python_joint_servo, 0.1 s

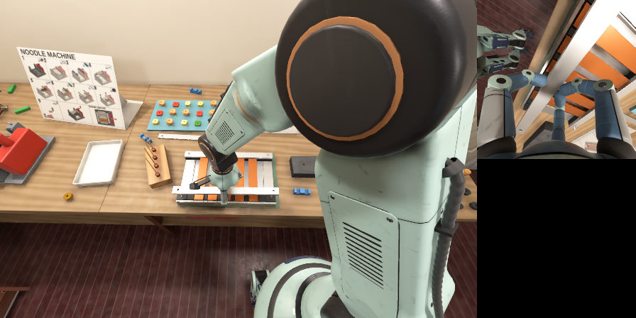R joints -39 24 124 -5 29 43, 308 253 85, -1 -1 -100, 100 0 -1, 17, tips 0 -24 134, 6 11 127, -7 11 128. Torso joints 321. Base. Head 0 57. Camera 37 210 696, 54 0 -84, 0 -100 0
arm.servo_j([-0.679, 0.427, 2.159, -0.082, 0.515, 0.754])
arm.gripper.move(0.017)
arm.move_thumb(0.000, -0.024, 0.134)
arm.move_index(0.006, 0.011, 0.127)
arm.move_middle(-0.007, 0.011, 0.128)
torso.move(0.321)
base.move(0.000, 0.000, 0.000)
head.move(0.001, 1.002)

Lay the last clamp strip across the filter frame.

arm.servo_j([-0.674, 0.474, 2.162, -0.057, 0.468, 0.730])
arm.gripper.move(0.002)
arm.move_thumb(0.000, -0.002, 0.120)
arm.move_index(-0.006, -0.005, 0.111)
arm.move_middle(0.007, -0.004, 0.110)
